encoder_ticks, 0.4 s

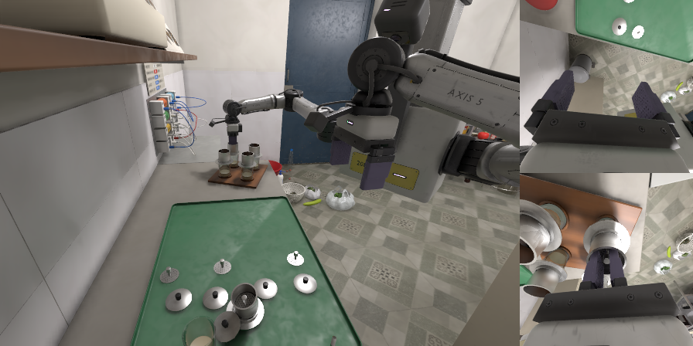R joints 77 122 -82 105 -84 85 -163, 171 -694 944, 0 0 -100, -56 -83 0, 13. L joints 110 25 -80 96 111 -106 45, 475 71 1153, 0 0 -100, -52 -86 0, 94. Torso joints 242. Base. Camera 877 236 1329, -63 -65 -43, -72 69 2
2926,3442,1110,3241,1089,3015,188,13,3301,2331,1138,3139,3309,843,2555,94,242,0,0,2048

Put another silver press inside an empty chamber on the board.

2931,3437,1165,3248,1101,3071,205,13,3301,2331,1138,3139,3309,843,2554,94,242,0,0,2048
